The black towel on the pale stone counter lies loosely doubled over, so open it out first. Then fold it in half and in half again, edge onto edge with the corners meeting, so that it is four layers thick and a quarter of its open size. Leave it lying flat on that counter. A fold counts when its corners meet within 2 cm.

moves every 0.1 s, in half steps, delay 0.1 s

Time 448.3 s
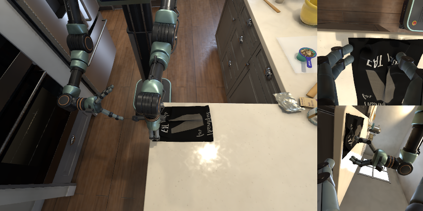C562 R442640324599508490511406533126t500422644i512604628m488603628e390614407 L484656303500600500508500600084t500558645i512456647m488456647e498596382

L518496543499510498500
L516504544499514498500
L514512540500514500500i500499500
L513516532500512500500
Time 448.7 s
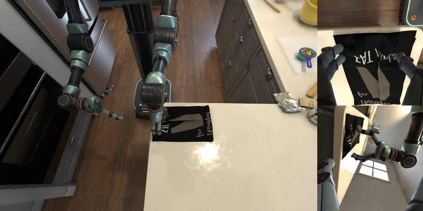C562 R442639324599508490511406533126t500422644i512604628m488603628e390614407 L488656312500600499517501598098t500558645i512443646m488443647e498606390

L510512522500508500500
L505506513500504500500
hold
hold
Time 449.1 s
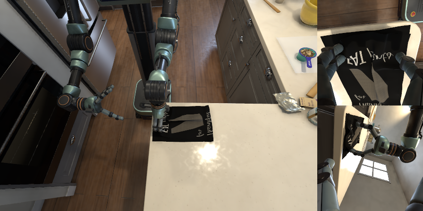C562 R442639324599508490511406533126t500422644i512604628m488603628e390614407 L490659316500600499522501597098t500558645i512443646m488443647e500610395

hold
hold
hold
L500498500
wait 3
L499500498t500508500i500492500m500492500
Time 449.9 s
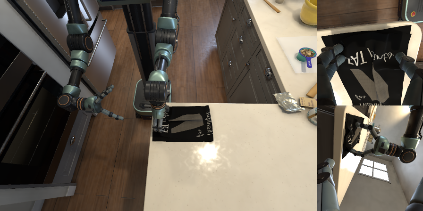C562 R442639324599508490511406533126t500422644i512604628m488603628e390614407 L490659315500600499522501598098t500558645i512443646m488443647e499610395

L500500496t500510500i500490500m500490500
L499498494i500492500
L498498492
L499498494
